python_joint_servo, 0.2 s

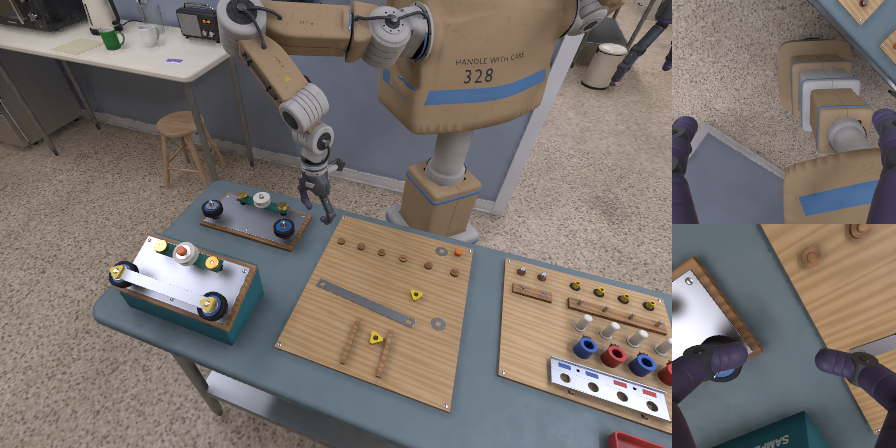R joints 54 109 -90 137 -58 -16 99, 111 -480 1005, 0 0 -100, 97 26 0, 45, tips 0 -33 133, 0 29 130. L joints 150 27 -104 114 -82 54 -96, 282 200 1341, 0 0 -100, 0 -100 0, 126, tips 0 75 146, 0 -74 147. Torso joints 667. Base. Camera 753 -685 1653, -65 26 -71, 37 93 0
right.servo_j([0.949, 1.895, -1.573, 2.391, -1.009, -0.283, 1.720])
right.gripper.move(0.045)
right.move_thumb(0.000, -0.033, 0.133)
right.move_index(0.000, 0.029, 0.130)
left.servo_j([2.613, 0.469, -1.823, 1.988, -1.430, 0.936, -1.674])
left.gripper.move(0.126)
left.move_thumb(0.000, 0.075, 0.146)
left.move_index(0.000, -0.074, 0.147)
torso.move(0.667)
base.move(0.000, 0.000, 0.000)

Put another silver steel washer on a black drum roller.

right.servo_j([0.956, 1.729, -1.464, 2.377, -1.147, -0.286, 1.876])
right.gripper.move(0.043)
right.move_thumb(0.000, -0.031, 0.131)
right.move_index(0.000, 0.028, 0.130)
left.servo_j([2.614, 0.469, -1.822, 1.989, -1.430, 0.937, -1.674])
